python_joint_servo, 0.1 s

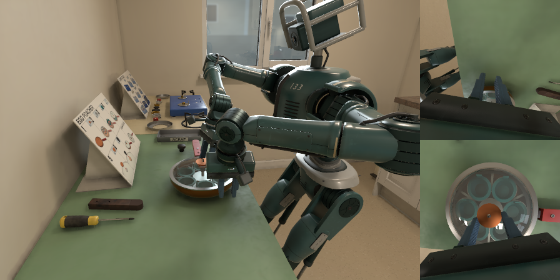R joints 107 8 -109 103 -92 68 -101, 424 44 97, 25 7 -97, 27 -96 0, 49. L joints 116 74 -114 111 -70 80 -61, 399 309 134, -2 -26 -97, 100 -9 0, 22. Torso joints 380. Base. Camera 522 859 514, -13 -91 -38, -99 14 0
right.servo_j([1.868, 0.147, -1.895, 1.792, -1.605, 1.182, -1.764])
right.gripper.move(0.049)
left.servo_j([2.017, 1.286, -1.992, 1.938, -1.227, 1.402, -1.058])
left.gripper.move(0.022)
torso.move(0.380)
base.move(0.000, 0.000, 0.000)

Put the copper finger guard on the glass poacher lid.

right.servo_j([1.865, 0.148, -1.898, 1.797, -1.603, 1.183, -1.762])
right.gripper.move(0.064)
left.servo_j([2.018, 1.286, -1.992, 1.938, -1.227, 1.403, -1.057])
